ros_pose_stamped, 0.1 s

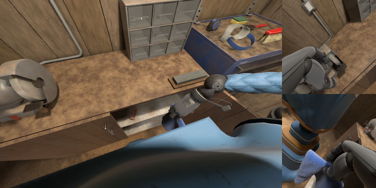R 240 -253 812, -1 2 -100, -12 99 2, 9, tips 17 35 123, 25 60 125, 6 61 125, -13 55 121. L 346 346 1135, -7 1 -100, -99 15 7, 34, tips 16 -22 123, 26 -72 125, 6 -72 124, -15 -73 121. Camera 145 -21 1285, 51 -16 -84, -31 -95 0
right_pose: {position: {x: 0.2400, y: -0.2530, z: 0.8125}, orientation: {x: 0.059, y: -0.998, z: -0.009, w: 0.005}}
right_gripper: {position: 0.0089}
right_thumb: {thumb_x: 0.0167, thumb_y: 0.0352, thumb_z: 0.1231}
right_index: {index_x: 0.0247, index_y: 0.0601, index_z: 0.1245}
right_middle: {middle_x: 0.0056, middle_y: 0.0612, middle_z: 0.1249}
right_ring: {ring_x: -0.0133, ring_y: 0.0554, ring_z: 0.1209}
left_pose: {position: {x: 0.3463, y: 0.3462, z: 1.1353}, orientation: {x: 0.652, y: -0.758, z: -0.026, w: 0.022}}
left_gripper: {position: 0.0342}
left_thumb: {thumb_x: 0.0164, thumb_y: -0.0216, thumb_z: 0.1232}
left_index: {index_x: 0.0258, index_y: -0.0722, index_z: 0.1246}
left_middle: {middle_x: 0.0056, middle_y: -0.0723, middle_z: 0.1242}
left_ring: {ring_x: -0.0149, ring_y: -0.0729, ring_z: 0.1209}

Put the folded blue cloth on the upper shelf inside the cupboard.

right_pose: {position: {x: 0.2416, y: -0.2280, z: 0.7664}, orientation: {x: 0.037, y: -0.999, z: -0.008, w: 0.001}}
right_gripper: {position: 0.0000}
right_thumb: {thumb_x: 0.0179, thumb_y: 0.0460, thumb_z: 0.1201}
right_index: {index_x: 0.0237, index_y: 0.0533, index_z: 0.1227}
right_middle: {middle_x: 0.0056, middle_y: 0.0564, middle_z: 0.1236}
right_ring: {ring_x: -0.0133, ring_y: 0.0545, ring_z: 0.1208}
left_pose: {position: {x: 0.3463, y: 0.3460, z: 1.1353}, orientation: {x: 0.652, y: -0.758, z: -0.026, w: 0.022}}
left_thumb: {thumb_x: 0.0165, thumb_y: -0.0214, thumb_z: 0.1232}
left_index: {index_x: 0.0264, index_y: -0.0722, index_z: 0.1246}
left_ring: {ring_x: -0.0154, ring_y: -0.0732, ring_z: 0.1209}
